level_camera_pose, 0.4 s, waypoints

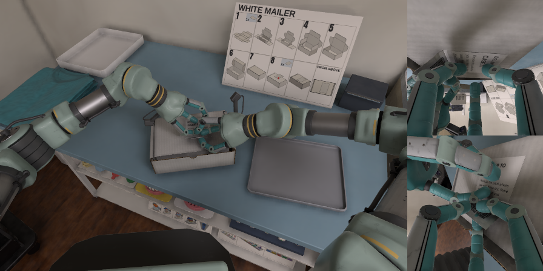R -37 548 475, -82 50 28, 47 87 -15, 12, tips 0 -16 145, 13 3 143, -8 10 143. L -50 553 530, 61 78 12, -54 30 79, 28, tips 0 20 145, 19 -12 146, -20 -12 146. Base. Camera 1511, -4 76 65, 100 6 0
R491637369418550528547587485012t500500500i500500500m500500500 L488638383561578512446530579028t500500500i500500500m500500500 B500500500

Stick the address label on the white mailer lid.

R491635369418549528547587485051t500486501i513511502m471512503 L488640382561579511446531579035t500508504i503502501
